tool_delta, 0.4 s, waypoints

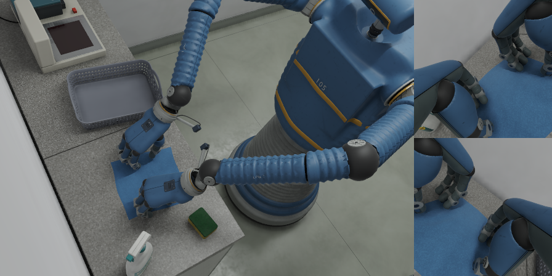R -26 1303 691, 0 100 0, -81 0 -59, 45, tips 26 39 198, 37 109 200, 7 110 199, -22 111 194. L 41 1303 523, 0 100 1, 99 0 13, 45, tips 26 -39 198, 37 -110 200, 7 -110 199, -22 -111 194. Camera 2199, 14 84 52, 99 -16 0

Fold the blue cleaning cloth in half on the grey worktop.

R497504507500500500485t500508500i500491500m500492501r500491500 L499496507500500500484t501491500i500510500m500509501r500509500
